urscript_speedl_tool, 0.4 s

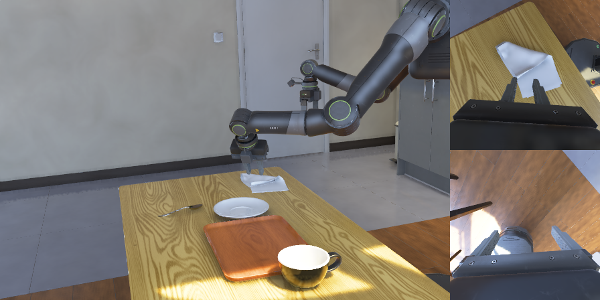R 341 387 2026, 0 100 0, 52 0 86, 110. L 73 455 1517, 18 87 47, 93 1 -36, 32. Camera 1271, -1 24 97, 100 6 0

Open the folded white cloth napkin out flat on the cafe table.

speedl(in_tool([0.001, 0.001, -0.001, 0.00, 0.00, 0.00]), a=5) # right
rq_move(0) # right
speedl(in_tool([0.004, -0.011, 0.023, -0.08, -0.39, 0.59]), a=5) # left
rq_move(181) # left
